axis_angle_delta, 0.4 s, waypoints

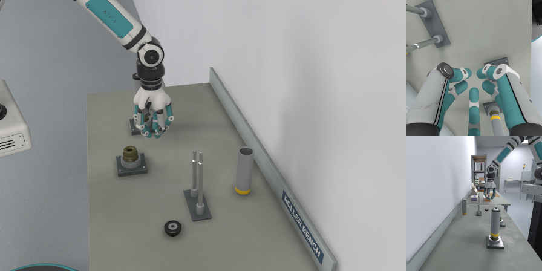R 503 -132 214, 0 0 -100, 0 100 0, 28, tips 0 -21 146, 20 -6 146, 13 18 146, -13 18 146, -19 -6 146. Base. Camera 60 -1098 883, 45 71 -54, 85 -53 2

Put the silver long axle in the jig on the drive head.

position: 3.2 -13.8 6.0; rotation: -0.01 0.01 -1.00 14.2; gripper: 2.5; thumb: 0.0 0.0 0.0; index: 0.1 0.0 0.0; middle: -0.1 -0.1 0.1; ring: 0.0 -0.1 0.1; little: 0.0 -0.1 0.0
base: 0.0 0.0 0.0
